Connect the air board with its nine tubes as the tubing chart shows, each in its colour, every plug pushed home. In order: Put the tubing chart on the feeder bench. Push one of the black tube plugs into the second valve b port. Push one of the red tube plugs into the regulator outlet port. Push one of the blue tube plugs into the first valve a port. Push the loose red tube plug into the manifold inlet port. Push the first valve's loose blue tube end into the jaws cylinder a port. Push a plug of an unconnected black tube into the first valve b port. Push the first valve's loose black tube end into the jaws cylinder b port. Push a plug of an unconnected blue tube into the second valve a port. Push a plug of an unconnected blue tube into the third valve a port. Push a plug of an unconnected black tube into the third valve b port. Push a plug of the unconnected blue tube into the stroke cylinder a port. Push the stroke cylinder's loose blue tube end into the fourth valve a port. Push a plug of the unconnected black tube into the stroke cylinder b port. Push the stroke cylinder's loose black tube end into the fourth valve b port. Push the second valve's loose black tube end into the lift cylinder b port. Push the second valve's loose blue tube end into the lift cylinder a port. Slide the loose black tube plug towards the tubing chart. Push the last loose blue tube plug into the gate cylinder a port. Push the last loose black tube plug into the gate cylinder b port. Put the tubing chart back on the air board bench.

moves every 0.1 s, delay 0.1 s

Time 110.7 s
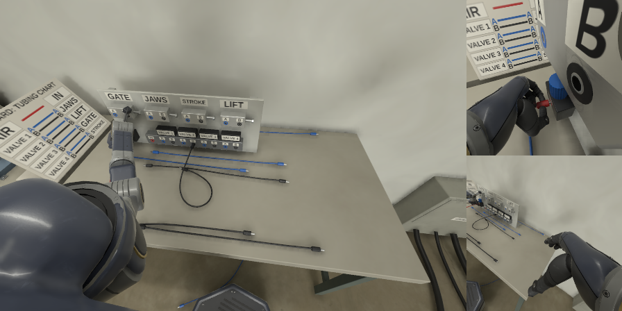C548 R648558254460590520489474596096t515488623i521606624m504606625r487607622l472604602e624567189 L374651408505588548600499491001t513464605i519442607m506455563r490457556l478458551e429607309 E525548

L505500509
L506499509
L507498509
L507496509
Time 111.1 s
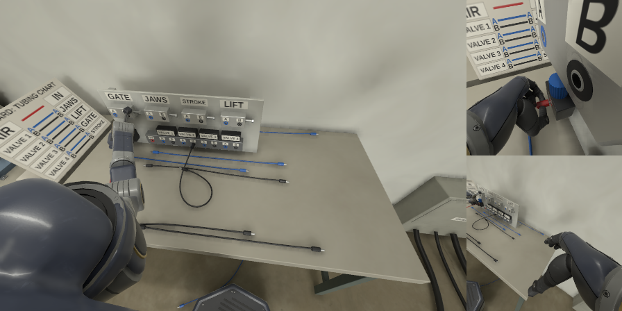C548 R648558254460590520489474596096t515488623i521606624m504606625r487607622l472604602e624567189 L374652408504588548600500491001t514464604i519442607m506455563r490457556l478458551e429607309 E525548

L506495509
L504494507
L503494506
L501496502
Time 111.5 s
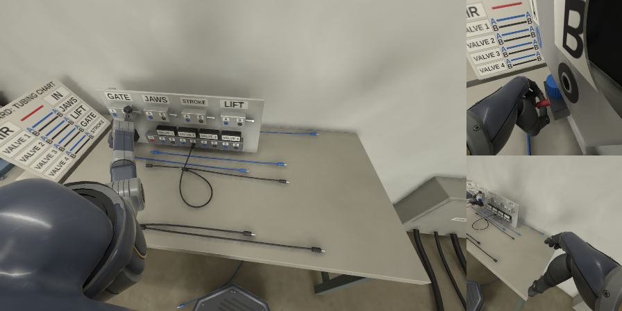C548 R648558254460590520489474596096t515488623i521606624m504606625r487607622l472604602e624567188 L375651408505588548600499491001t515464605i519441607m506455563r490457556l478458551e430607308 E525548

L500498499
L500498499
hold
hold
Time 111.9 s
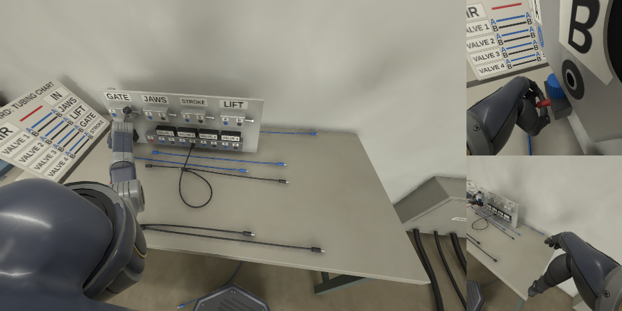C548 R648558254460590520489474596096t515488623i521606624m504606625r487607622l472604602e624567187 L374651407505588548600500490001t516464605i519442607m506455563r490457556l478458551e429608307 E525548

L500499499500500500500
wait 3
Lt502488494i502513493
Lt500498499i500503499
Lt500501500i500499500
Lt500503501i499498500
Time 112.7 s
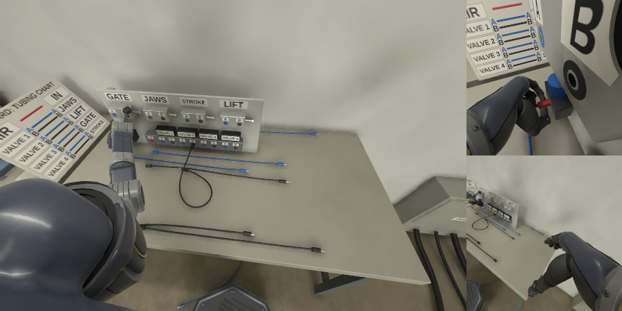C548 R647558254460590520489474596096t515488623i521606624m504606625r487607622l472604602e623567187 L374651407505588548600500491002t516465605i519441608m506455563r490457556l478458551e429608307 E525548

Lt500504499i499497499
Lt500504500i499497499
Lt500503499
Lt501501500i500498500m500501504r500502502l500501501
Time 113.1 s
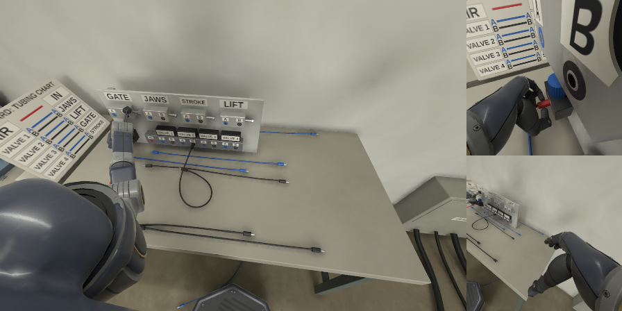C548 R647558254460590520489474596096t515488623i521606624m504606625r487607622l472604602e623567187 L374651407505588548600500490008t516469605i518437607m506455563r490457556l478458551e429608307 E525548

Lt501500501m500501506r500503504l501502505
Lr500502506l500501504
L499496497t501500501m500500506r500501504l500501503
L499486492m500500505l500500502
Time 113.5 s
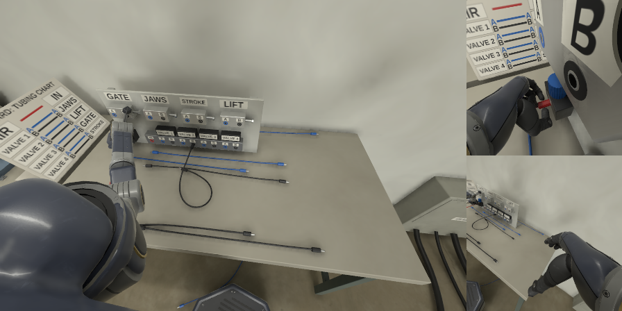C548 R647558254460590520489474596096t515488623i521606624m504606625r487607622l472604602e623567187 L374651407505588548600500490009t516470606i518436607m506456568r490460560l478460554e429608307 E525548

L502478486m500501505r500500502
L511476479499501500500i499500500l501500502
L522480476497502501500r500500502
L532491475496502501500r500500502l500500502
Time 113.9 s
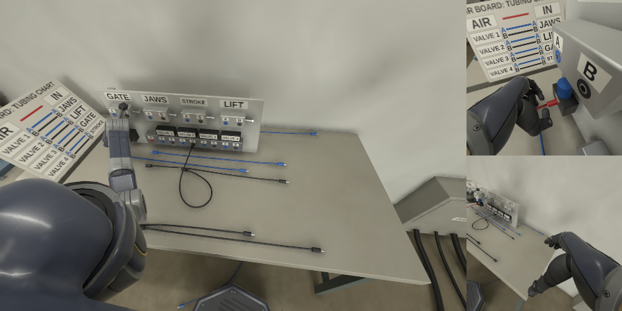C548 R647558254460590520489474596096t515488623i521606624m504606625r487607622l472604602e623567187 L378642400505588547599500490009t517470606i518436607m506457574r490460563l479460557e430613302 E525548

L539500474495503501500r500500502l500500502
L542504474494503501500r500500502
L543505474494503500500
L543504474494503500500l500500501e514514480
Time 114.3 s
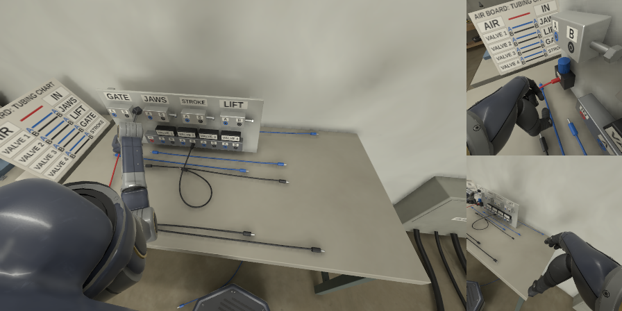C548 R647558254460590520489474596096t515488623i521606624m504606625r487607622l472604602e623567187 L395642388504591540599501486009t517470606i518436607m506457574r490460565l478460559e438622293 E525548

L543504473494503501500e513512480
L542504472494502501500
L542503472495503500500
L542503473495503500500
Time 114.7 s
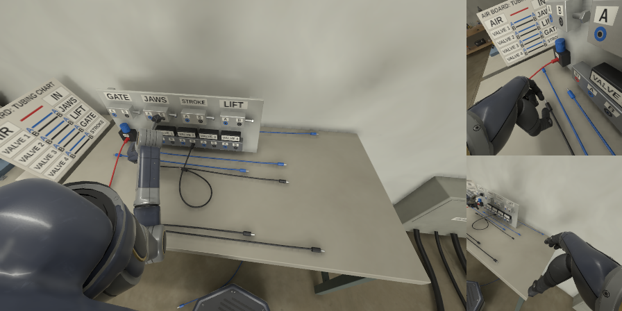C548 R647558254460590520489474596096t515488623i521606624m504606625r487607622l472604602e623567187 L414643376505594533598501482009t517470606i518436607m506457574r490460566l478461560e444627284 E525548

L543503473494503501500
L543503474494503501500
L542503475494503501500
L542503473494502501500
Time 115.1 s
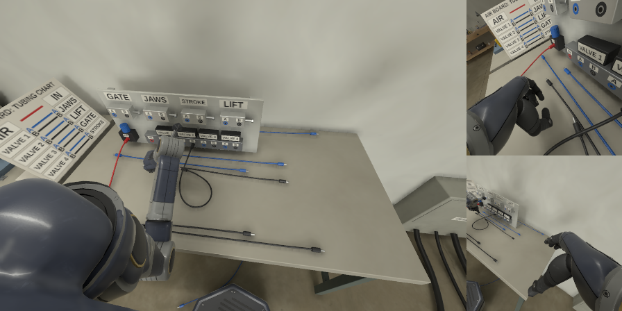C548 R647558254460590520489474596096t515488623i521606624m504606625r487607622l472604602e623567188 L433644364504597525598501478009t517470606i518436607m506457574r490460566l478461560e451631276 E525548

L542504473494502501500
L542504473494503500500
L541504474494503500500
L540505475494503501500
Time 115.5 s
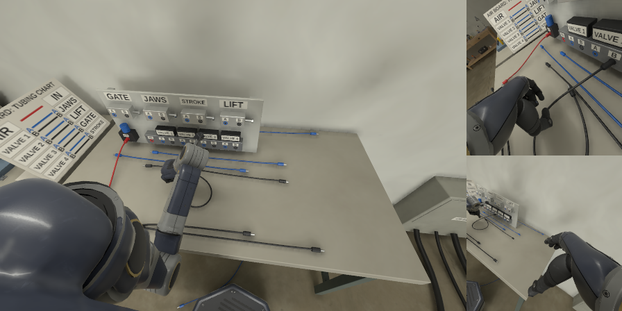C548 R647558254460590520489474596096t515488623i521606624m504606625r487607622l472604602e623567188 L452646352504599516597501474009t517470606i518436607m506457574r490460566l478460560e454632270 E525548

L537505476495503501500
L530503481496502500500
L520502487497501500500
L509501494
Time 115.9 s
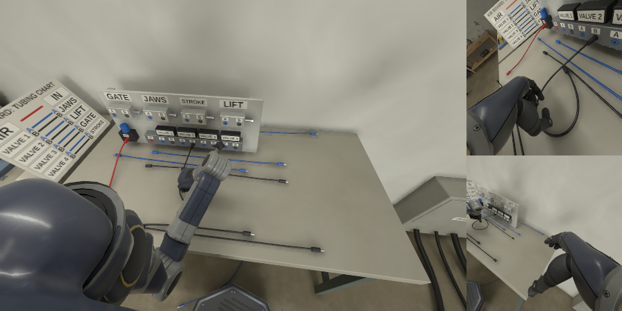C548 R647558254460590520489474596096t515488623i521606624m504606625r487607622l472604602e623567188 L467647342503599510596500471009t517470606i518436607m506457574r490460566l478460560e456632269 E525548

hold
hold
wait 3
L499500500
hold
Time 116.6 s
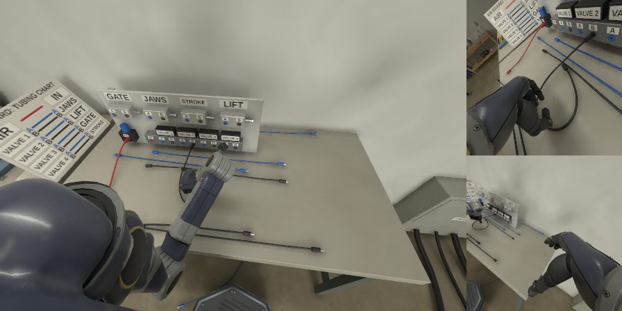C548 R647558254460590520489474596096t515488623i521606624m504606625r487607622l472604602e623567188 L468648341503600509596500471009t517470606i518436607m506457574r490460566l478460560e456632269 E525548

L499500500
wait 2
L499514500t500495500i500504500
L499527500499500500500
L499530500i500505500
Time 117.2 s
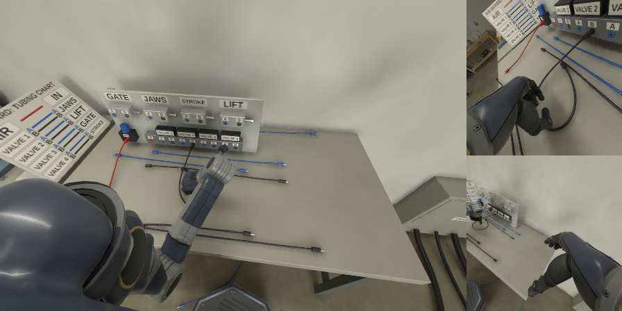C548 R647558254460590520489474596096t515488623i521606624m504606625r487607622l472604602e623567188 L468652341503600509596500471006t517468606i518437608m506457574r490460566l478460560e456632268 E525548

L499528501i500505500
L500523500500501500500
L504516499500502500500t500499500
L518507495500506500500t500498500i500501500
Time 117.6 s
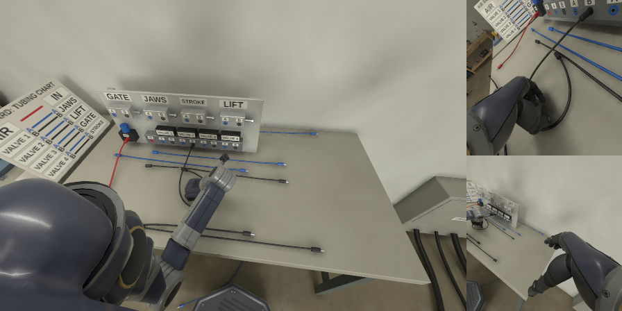C548 R647558254460590520489474596096t515488623i521606624m504606625r487607622l472604602e623567188 L469663342502600508595500470000t517465606i518443608m507457574r490460566l478460560e456633264 E525548

L532501491500511500500t501498498i501504498r500500499l501500499
L539499488500513499500t500499500i500501500r499500500l501500500
L542499487500514499500t501497498i501504498r500500499l500500499
L542500488500514500500t501492496i501508496m500500497r500500497l500500498e499499511
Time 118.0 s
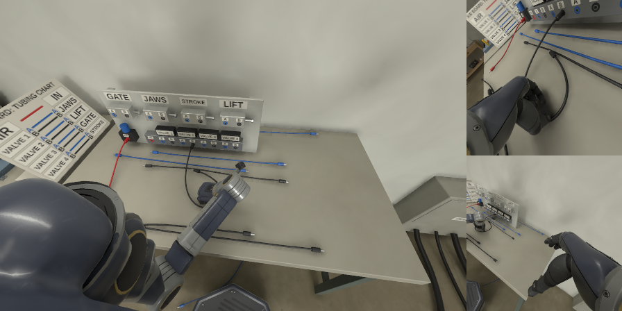C548 R647558254460590520489474596096t515488623i521606624m504606625r487607622l472604602e623567188 L484664338504600507589500455000t518463605i519445607m507457574r490460565l479460559e456633264 E525548

L540501489500514500500t500500501i500498501m500500501r500500501l500501500e499499514
L539501490500514499500i499496502e502499515
L540501489500515499500t499504503r500500502l500500502e504498517
L540500490500514499500
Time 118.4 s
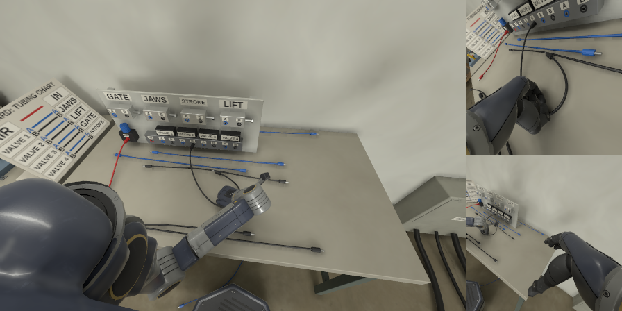C548 R647558254460590520489474596096t515488623i521606624m504606625r487607622l472604602e623567188 L502665333505600507577500436000t518461605i519444607m507457574r490460566l479461559e457632269 E525548

L541500492500514499500t500504502
L542500494500514500500
L542500495500514500500t500504502
L543501496499513499500
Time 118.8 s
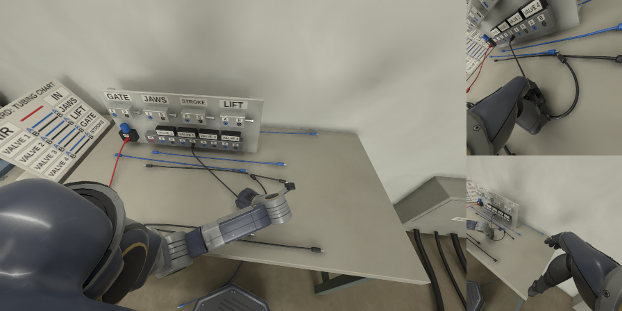C548 R647558254460590520489474596096t515488623i521606624m504606625r487607622l472604602e623567188 L519664330506600506563501423000t517461605i519444608m507457575r490460566l478461560e461630279 E525548

L543501497499513499500
L544500498500513499500t501506503
L543500499500513499500
L544500500500513499500t502507504
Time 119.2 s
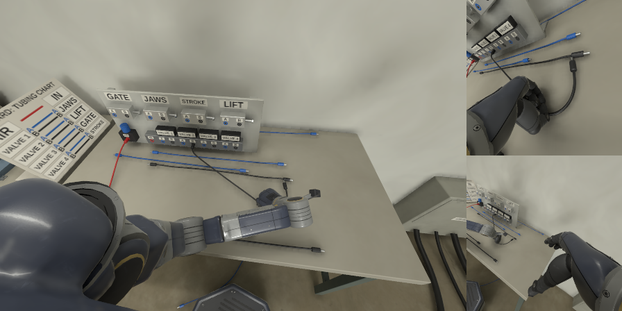C548 R647558254460590520489474596096t515488623i521606624m504606625r487607622l472604602e623567188 L541664329507600503544500410000t516461605i519444608m507457575r490460566l478461560e471626289 E525548

L544501500500512499500
L544501501500512499500t503506504
L544499501501513500500e530481512
L542496501501512500500
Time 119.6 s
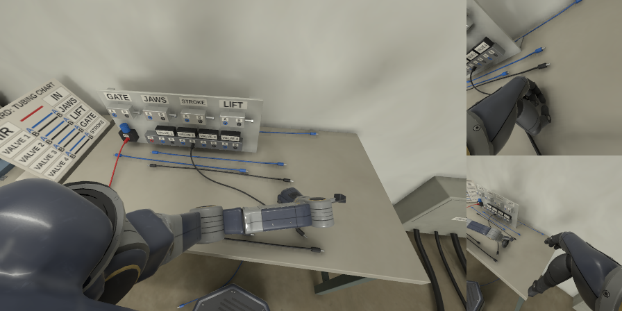C548 R647558254460590520489474596096t515488623i521606624m504606625r487607622l472604602e623567188 L561664329508600502526499403000t518464607i519443608m507457575r490460566l478461560e483620295 E525548

L537490502500510499500t501503502
L523476501500506499500t500501500
L510463500500502499500t499497498
L503462499t499496497
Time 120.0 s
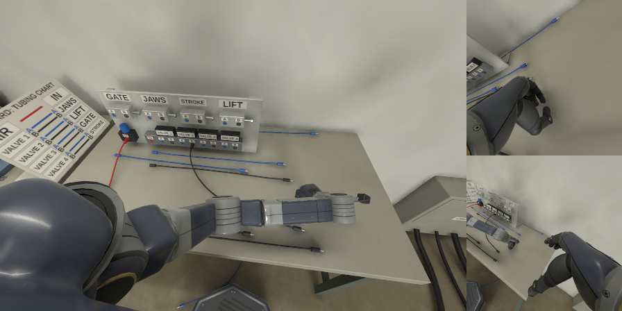C548 R647559254460590520489474596096t515488623i521606624m504606625r487607622l472604602e622567187 L574657329508600501514500401002t519467609i519443608m507457575r490460566l478461560e494612298 E525548

L501469499t499496498
L500482500
hold
hold
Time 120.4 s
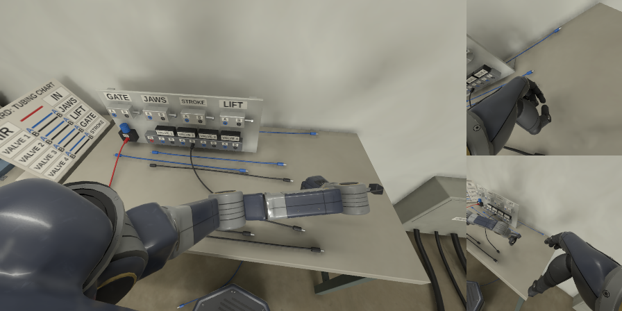C548 R647558254460590520489474596096t515488623i521606624m504606625r487607622l472604602e623567187 L576646329509600501514499401000t518463607i519443608m507457575r490460566l478461560e497609300 E525548

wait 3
L499499499
hold
hold
L498499499
hold
hold
R494512499498500500500e496501491 L490492506502500500500t500508501i499492500
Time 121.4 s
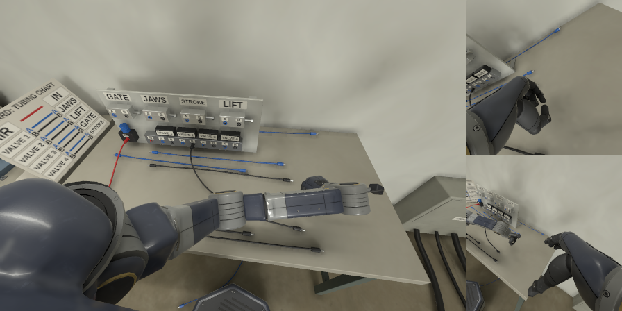C548 R647558254460590520489474596096t515488623i521606624m504606625r487607622l472604602e623567187 L575646329509600501514500401000t518463607i519443608m507457575r490460566l478461560e497609300 E525548

R491527499495500499500e493508487 L481484514503500501500
R488539499493501499500e491518488 L472478519504500501500
R486547499492501499500e490524490 L467474522506500501500t500502499e479501514
R485551498491501499500e489526491 L466472525506499502500e479499515
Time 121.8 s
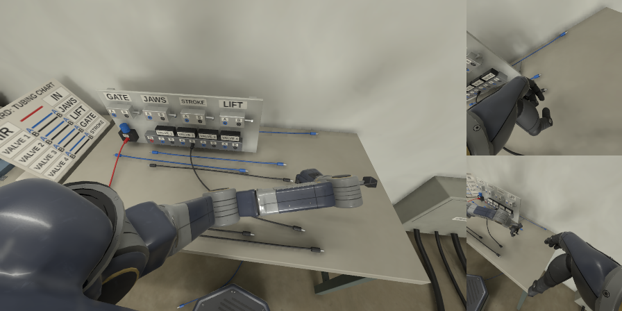C548 R644570254461591514489481598096t515488623i521606624m504606625r487607622l472604602e620571183 L568640335508600505514504401009t518470607i518436608m507457575r490460566l478461560e491610303 E525548

R486552498491501499500e488525493 L466471527506499502500e481498514
R486551497491500499500e487524493 L466470527506499502500
R485551496491500499500e487523494 L466470526506499502500
R486551495491501498500e486522494 L466470526506499502500
